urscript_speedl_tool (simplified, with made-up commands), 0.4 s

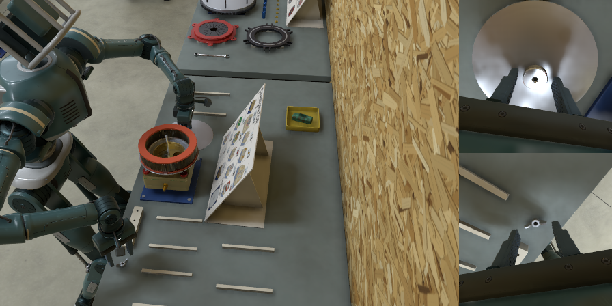R -333 1153 791, 0 100 0, -79 0 -62, 52. L -177 1178 1377, 0 100 0, -10 0 -99, 55. Base. Camera 2019, -1 68 73, 100 1 0

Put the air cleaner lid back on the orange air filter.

right: speedl(in_tool([0.000, 0.000, 0.000, 0.00, 0.00, 0.00]), a=5)
right: rq_move(134)
left: speedl(in_tool([0.000, 0.000, 0.010, 0.00, 0.00, 0.00]), a=5)
left: rq_move(128)
set_base([0.000, 0.000, 0.000])
